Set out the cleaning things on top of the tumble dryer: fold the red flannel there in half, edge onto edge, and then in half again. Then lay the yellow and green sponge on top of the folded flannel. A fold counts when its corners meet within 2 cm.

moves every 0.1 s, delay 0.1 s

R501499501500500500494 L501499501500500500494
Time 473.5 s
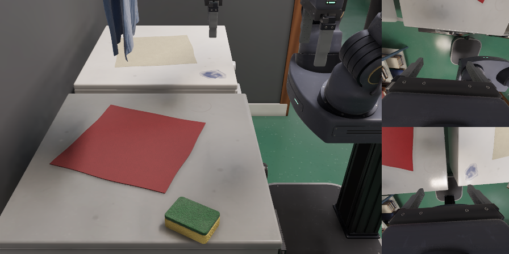C533 R512592520500600500499500600110e566520575 L559574435500600500499500600110e634516455

R499503496499497502500 L492505499499497502500
R496510488497491505486 L478515497496492506486
R493515482496487507500 L467523495495488509500
R492517480495486508491 L462525494494486511483
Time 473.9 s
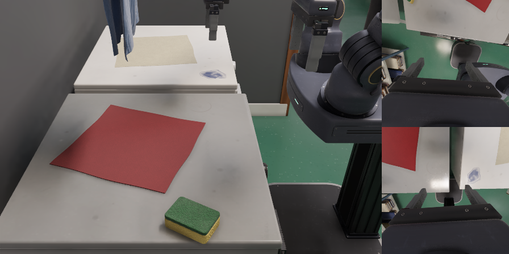C533 R511595517496600497491502600096e566520574 L553578434495600497492503600099e632515454

R492518479495485509500 L459527493494485511500
R492518479495485509493 L459527493494485511492
R492516479495485509500 L460526493494485511500
R492516480495485509493 L461525493494485512493
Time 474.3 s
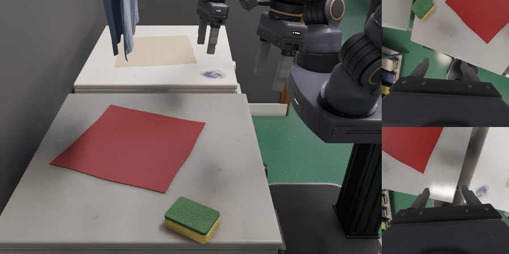C533 R507602508485598488469507595082e563522573 L536590430483598486470509595081e622514451

R492517479495485508500 L460526493493485512500
R492518478495485508492 L460526493493485512493
R492517478494485509500 L460526493494486511500
R493516479494486509493 L461525493494486511492
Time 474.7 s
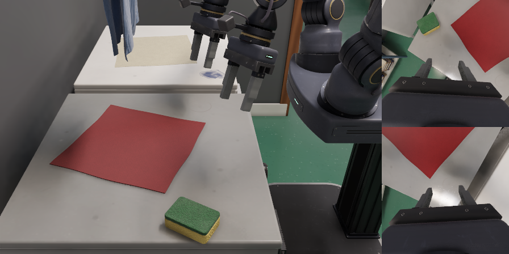C533 R503610498478595477448508585067e559524571 L519601427473592472449511585067e608514446

R493517479495485509500 L460525493493485512500
R493516479495485508493 L461525493493485512493
R493517479495485508500 L461525492494485512500
R493516479495485509492 L461525492494485511493
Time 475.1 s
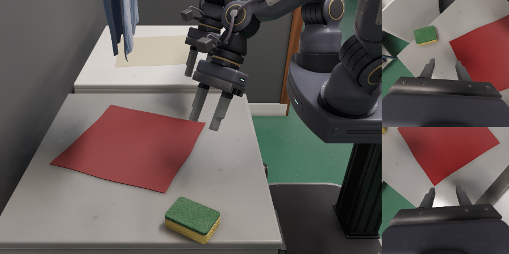C533 R500617489473590465430507571053e554529569 L502613423467584457430509571052e589518442

R493516479495485509500 L461525492493485511500
R494517479495485509500 L462524493493485511497
R494521479495488507500 L464526493494488510500
R493525479496491505500 L468530494496491508500
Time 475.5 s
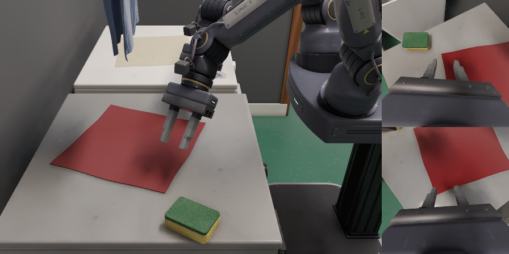C533 R497625480471583453416502554045e548535567 L486624419466575443416503554042e567527444

R493528480498495503500 L474531495497495505500
R495528484499498501497 L481529496
R498520490 L489520498
R499509496
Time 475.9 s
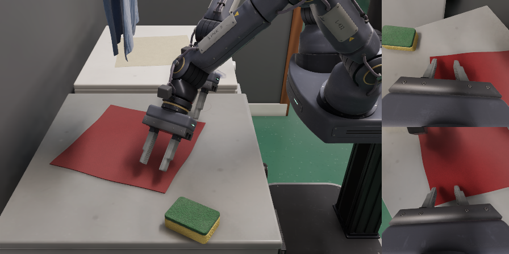C533 R494637472472581448412500548045e541544560 L476637417466571438413500549042e552538446

L500499501
L501498501
R501499501
hold
hold
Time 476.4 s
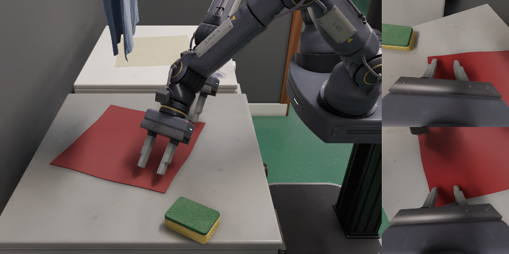C533 R494638471472581448412500548042e540546559 L475638417465571438413500549042e550540446

hold
hold
R502498502 L502498501
L502498502
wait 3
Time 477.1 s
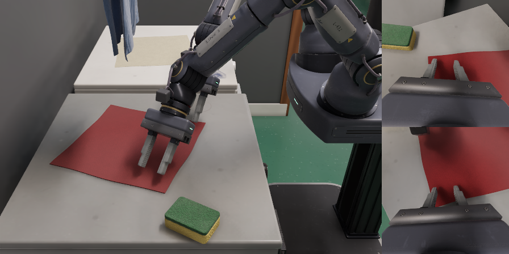C533 R494638471472581448413500548042e540546559 L475637417465571438413500549042e550540446

R501505500 L501505500
R501511500 L501511499500499500500
R500514500 L501513499e493510497
R501511501500501501500 L501510500
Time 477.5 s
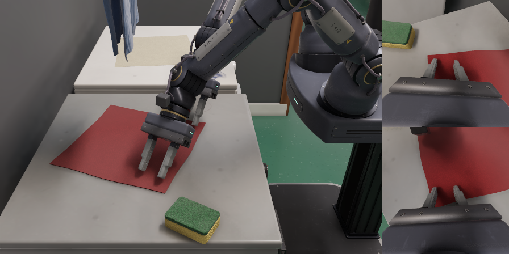C533 R494641471472581448412500548042e540547558 L475641417466571438412500548042e549541446

R505506500 L505506500
R510504500 L510502500
R518504498 L517503498
R525504497 L524503497
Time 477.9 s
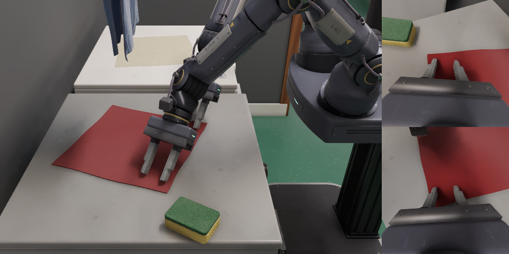C533 R495642471470580448413500549042e541546555 L477642417465570438413500548042e548542445

R530504496 L529503496
R531504496 L531503495
R530504496 L530503495
R528504497 L528503495
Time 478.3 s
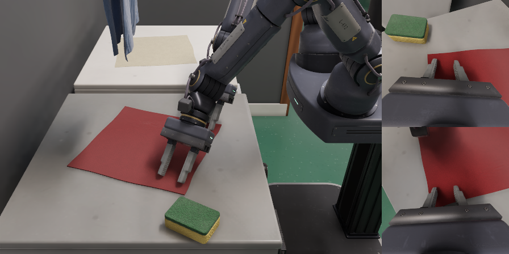C533 R506642469470580448413500549042e548540549 L488642415465570438413500549042e553538444

R522504498 L521503496
R515504499 L514503498
L508503499
hold
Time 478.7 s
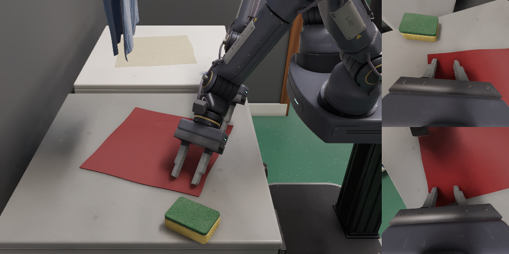C533 R513642468470580448413500549042e555536544 L494642414465570438413499549042e557535443

hold
hold
R504496501 L503495500
R501489502501499499500 L501488501
R488485506499499497500 L487484505499500497500
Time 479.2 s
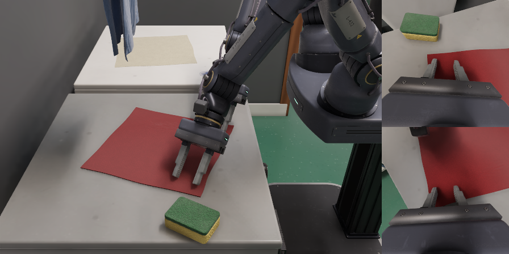C533 R513642468470580448413500549042e555536544 L495642414466570438412500548042e557535443

R473486513497500494500 L472484511497500494500
R459491520 L459491516
R454495523 L453496517
R453498525 L449498516
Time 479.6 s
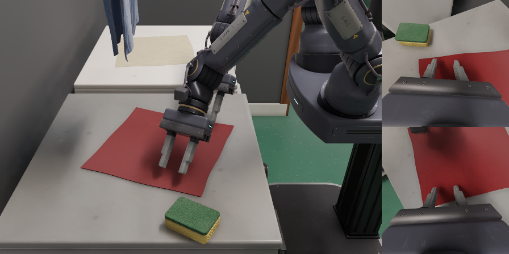C533 R503637472475581447413506549042e544541559 L485637417470571436413506548042e554536446

R451499527e475532535 L447499517
R451500527e477535530 L447500518
R451501526e482533523 L448500517
R453501525e485532516 L450499516
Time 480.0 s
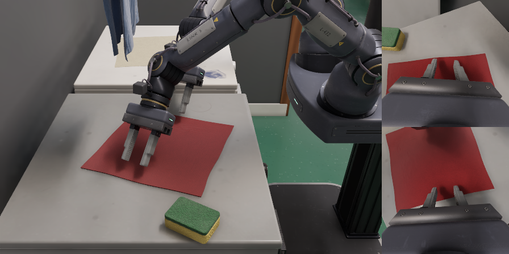C533 R482637482476581447413506549042e533554573 L462637423470571436412506548042e542547451

R457500523e488529510 L453499514499500501500
R462500521e490526505 L458499513
R470499516e493521501 L467498510
R483499510e495513499 L481498506
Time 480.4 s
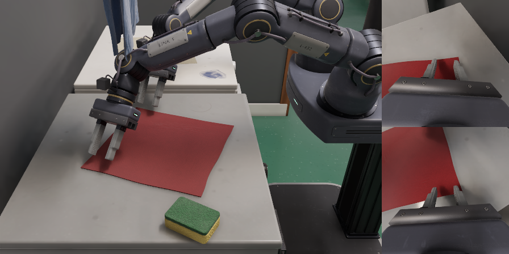C533 R464637491476581446413506549042e528565578 L442637429470571436412507548042e531564458

R495499503e498506499
Re499502498
hold
hold
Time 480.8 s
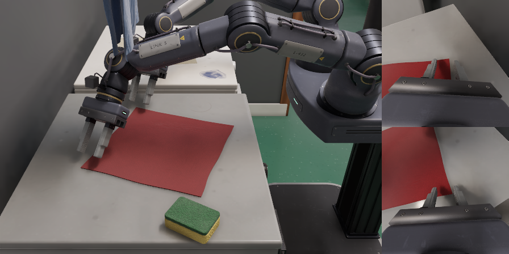C533 R459637494475581446413506549042e527568578 L437637431470571436412506548042e529569461

hold
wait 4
R499506498 L500506498
R497513496 L499513496
R497515495500499500500 L499515495
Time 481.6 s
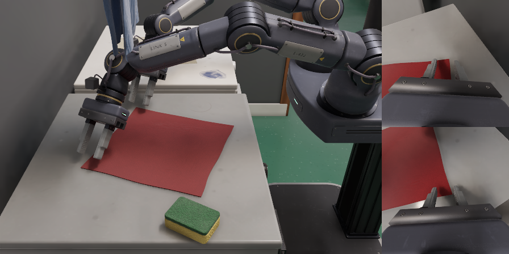C533 R458639493475581447413506549042e527569578 L437639430470570436412506548042e529570461

R498511497 L499510497
R501505499 L500505499
R502503500500500500487 L501502500500500500486
R503503499 L503502499
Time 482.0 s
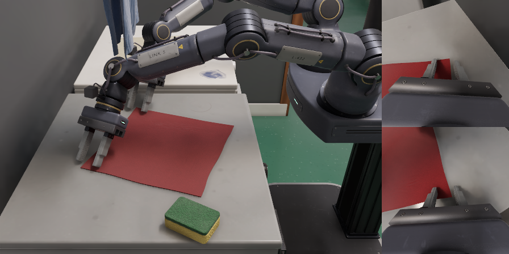C533 R457643492476581446412506548042e526572576 L436643429470570436412506548042e528574461

R505502498500500500477 L506502497500500500476
R507502497 L507501497
R507502497500500500490 L507502497501500500490
R507503498501500500490 L507502497501500500491
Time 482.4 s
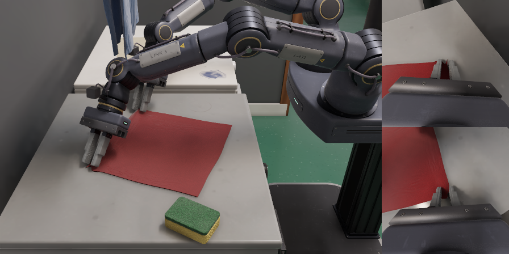C533 R459643491476580446413506548019e526572576 L438642428470570435412506548013e528572460

R508503497501500500491 L507502497501500499494
R508502496501500499491 L507502496
R508502497 L507502496
R505503499501500500495 L506502497500500500500
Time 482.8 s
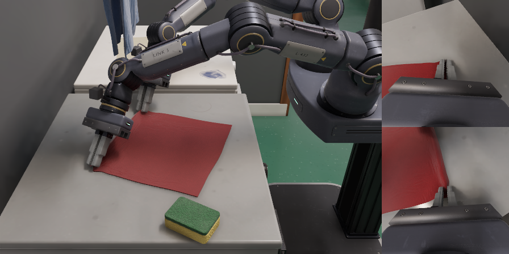C533 R461642490476580446413506548009e527570576 L440642427470571436413506548005e529569458

hold
hold
hold
hold
R502503501500500499490
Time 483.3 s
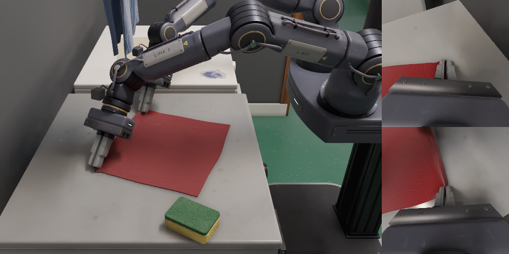C533 R462642489475580446413506548004e527569575 L440642426469570436413506548005e530568458

hold
hold
R506493499501500501500 L506492499501500502500
R510483498502500502500 L511481497502500505500e510477489
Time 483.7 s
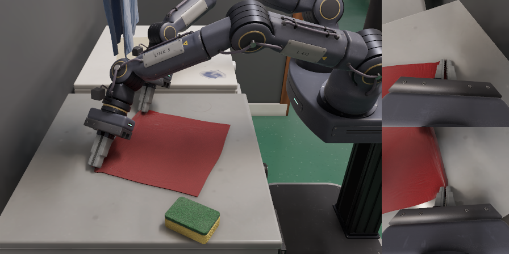C533 R462642489476580446413506548004e527570576 L441642426469570436413506548005e530568458

R515473495503499504500 L516471495503499511500e519464485
R518470494505498506500 L520469494505498515495
R524469492507497507500 L525468493506498517500
R529468490508495508500 L530467491507497516500
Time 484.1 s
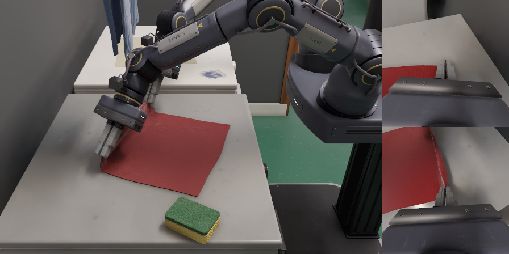C533 R468632487471581450412497547004e531559575 L447631424458567439412488547004e537554453

R537470487510494509500 L538469489508495513500
R543473485510494509500 L544473486508493509500
R549483483510493507500 L549484483507493506500
R551497484510493505500 L551497482505493503500
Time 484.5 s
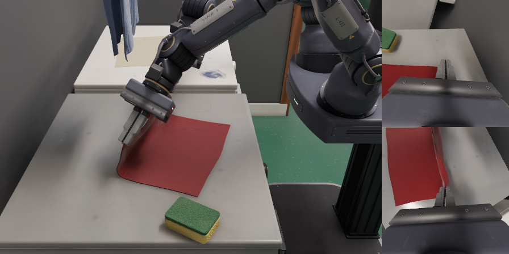C533 R484620481464583458410481538004e541542568 L463619419451565442413469538002e553536448

R550512484509494504500 L549512482504494500500
R547522485507495504500e517489471 L546522483503494499500
R538528489505496503500 L537528487503495499500
R530530492504496502500 L529530490502496499500
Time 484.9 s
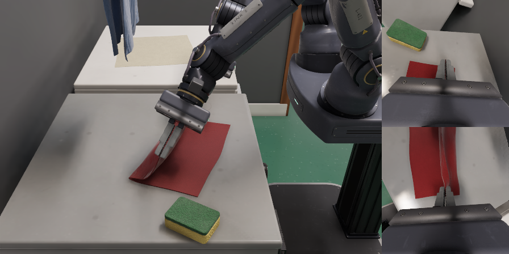C533 R504626475463586465408471527004e551534558 L483625412455568442411466529002e564529444

R520527495503497501500 L521527494501497499500
R515523497503498500500 L515523496501497499500
R508512500 L507512499
L503504500
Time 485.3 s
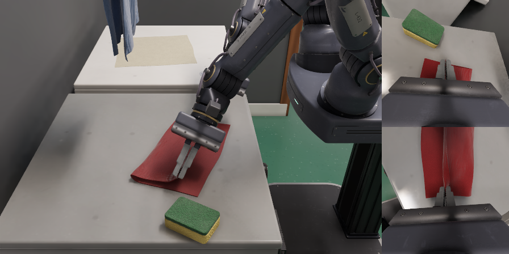C533 R512637473463587467408469523004e554534548 L491636409459570442409466524002e562531442

R501499501
hold
hold
R501500501 L506500499500500501500
R502501501 L512501498
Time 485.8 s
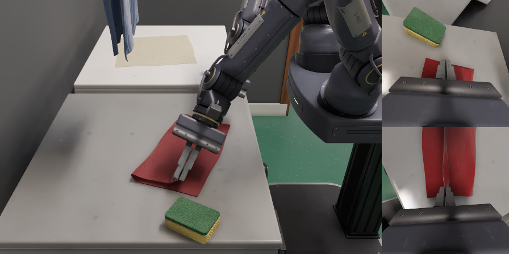C533 R512637473463587467408469523004e555535547 L491637409459570442409466524002e561532442

R503502501 L515502497
R503501501500500500510 L514502497500500500511
R503500501 L510500498
R504498500500500501525 L507498499500500500526
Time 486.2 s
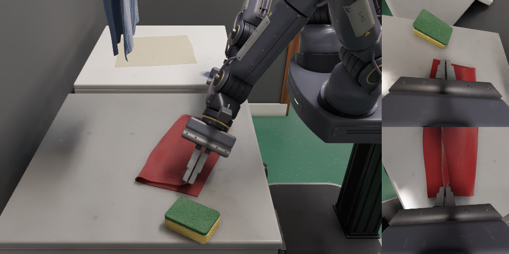C533 R513638473463587468408469523004e555535546 L497638407458570442409466524002e563531441

R508497499 L508497499
R512497497 L511497497
R517498495 L512497497
R520498494 L512498497
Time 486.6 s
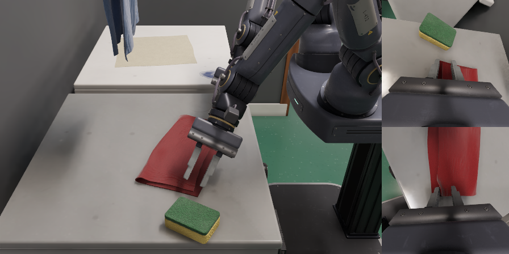C533 R516638471462587468408469523029e557533545 L500637406458570442409466524028e566530440

R520495494 L513495496
R517491495 L515490496
R511483498 L511483498
R506478500 L506478499
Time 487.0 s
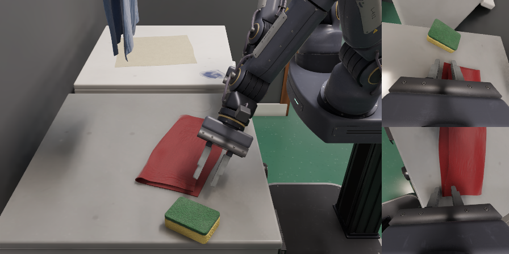C533 R523635469462587468408468523029e562531542 L505634404458570442409466524028e570527439

R502485501 L502484501
R501494500 L501493501
R501499500
hold
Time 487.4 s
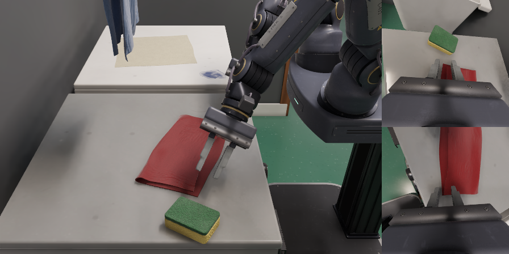C533 R524630469462587468408469523029e563529546 L506630404458570442409466524028e575524440

R501498503 L500499501500501500503
R502493513499501498500 L497499502500507497500
R503487524499502496500 L494499503501513494506
R504481533500503495500 L493500504501516492500
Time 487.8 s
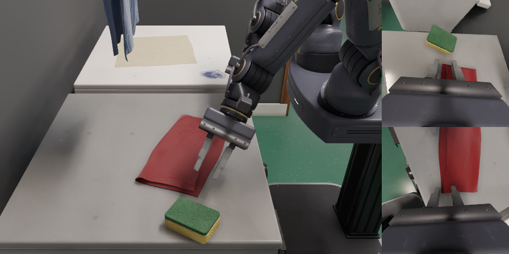C533 R524628472464587467408471524029e563528548 L505630405456571445410468530034e576524440

R504479537500503495500 L492500504501517492504
R504480540500504495500 L492500504501517492500
R504482542500504494500 L492500504501517492503
R503485543500504494500 L492500504501517492500
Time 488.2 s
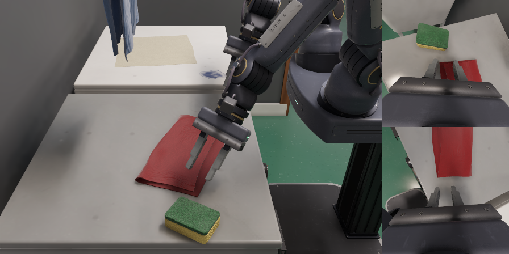C533 R526620487468590469407477529029e564522564 L501630406454578457417478550041e577523440

R502488545500504494500 L492500504501518492503
R501493545500504494500 L493500504501517492500
R501495545500504494500 L493500504501517492504
R500497545500504495500 L493501505501518492500
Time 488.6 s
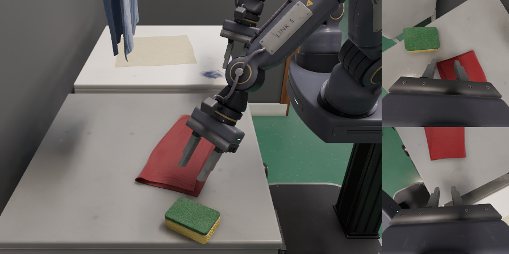C533 R526616506475592470407485534029e568519581 L498631407454584470429486569048e578525437

R500497546500504495500 L494501505501518491503
R500498547500504494500 L494501505501518491500
R500498545499504494500 L494502505501518492503
R500497545499504495500 L494502505500518495500
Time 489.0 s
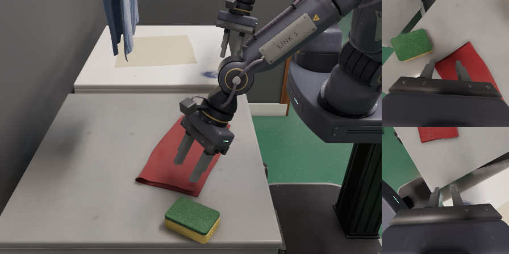C533 R525615525480594471409493540029e574518595 L494631409459590483447492585054e580530428

R500497542500504495500 L495501505500518498500
R501498536500503496500 L495501505500519499500
R500498530500502496500 L495502504500520499504
R501499518 L495502504500519499500
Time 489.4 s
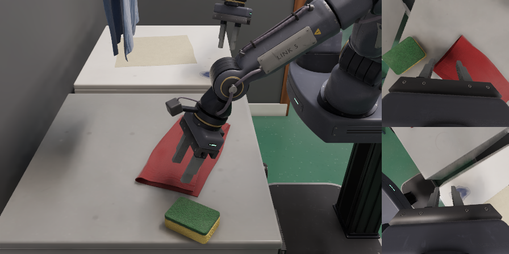C533 R525614541485595471410499544029e581518604 L492633411460591495472493596058e580535421

L495502504500519499503
L495502505500519499500
L496503505499519500500
L496503506500519500500
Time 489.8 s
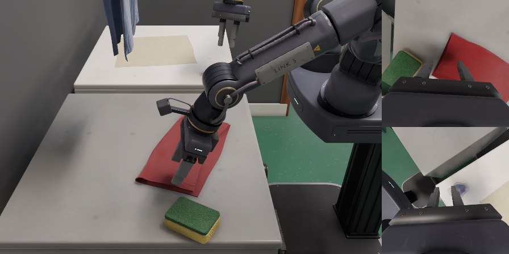C533 R525614544486595472410500544029e583518605 L489634412461592506499493600061e580541415

L496502505500519499504e497519487
L496502504500519499500e496520488
L497502505500517499500e495518490
L499501503500511500500e496510495
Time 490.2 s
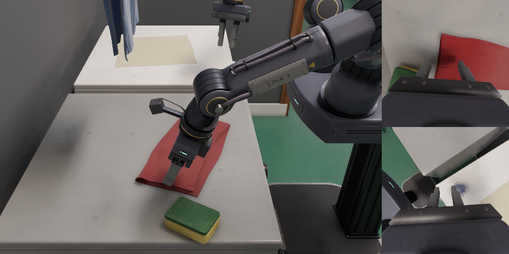C533 R525614544486595472410500545029e583518605 L487635414465592516526493596065e579548410

R501499501 L500500502
R501499501500501500500
hold
hold
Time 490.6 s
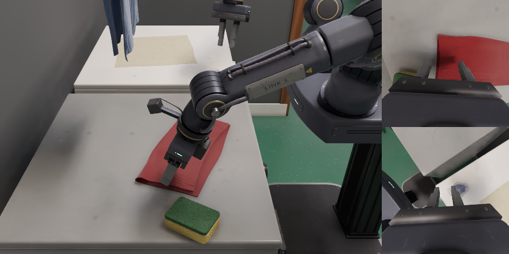C533 R525614544486595472411500545029e583518605 L487636415466592519533493594065e579551409

hold
R501500501
hold
R501501501 L500499501
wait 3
L500508502
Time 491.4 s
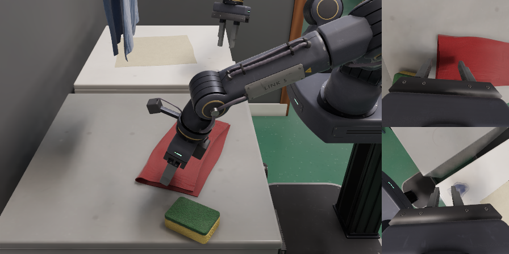C533 R525614544486595472411500545029e583518605 L487636415466592519532493594065e578551409

L498517504499500500500
L497519504
L497513503
L499507501
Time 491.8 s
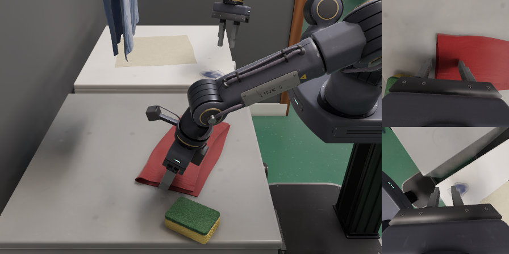C533 R524614544486595472411500545029e583518605 L486641416467593518532493594065e576553409

L500502501500500500486
L501501503
R500500501 L502501505500500500475
L503501507
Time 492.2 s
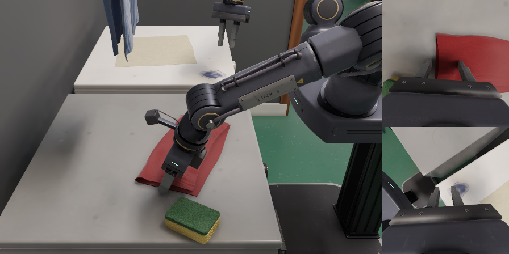C533 R525614544486595472411500545029e583518605 L485643416467593518532493594065e575554408

L503500507499500500472
L503501506
L503501505499500500490
L504501507500500500500
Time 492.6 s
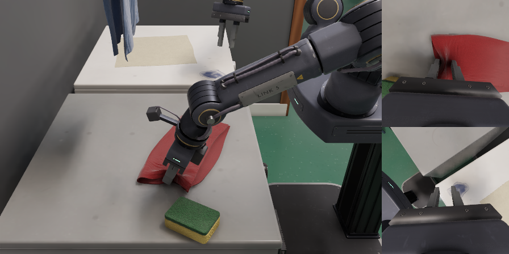C533 R524614544486595472411500545029e583518605 L486643419467593518532493594029e575553409

L504501506500500500490
L504501507500500500490
L504501508500500500493
L504501508500500500493
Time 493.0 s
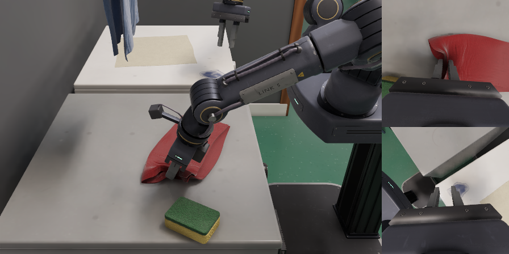C533 R524614544486595472411500545029e583518605 L487643421466592518532493594013e576552410

L504501507500500500495
L503500505500500500495
hold
L502501502
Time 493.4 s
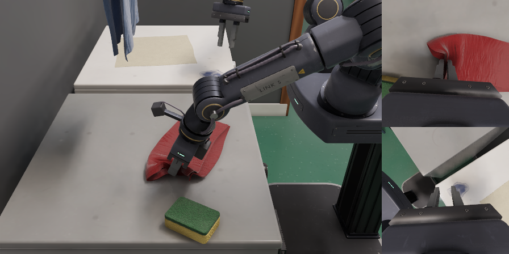C533 R524614544486595472411500545029e583518605 L488642423466592518532493594008e576550410

hold
L502499502
L502492503
L503483506499500500500e504492503
L504475510497500501500
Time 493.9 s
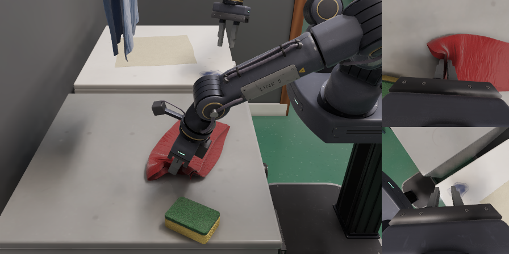C533 R524614544486595472411500545029e583518605 L488641424466592519532493594007e576550411

L506471514495500502500
L508467521492500503500
L510468528490500503500
R501499501 L512472535489501503500
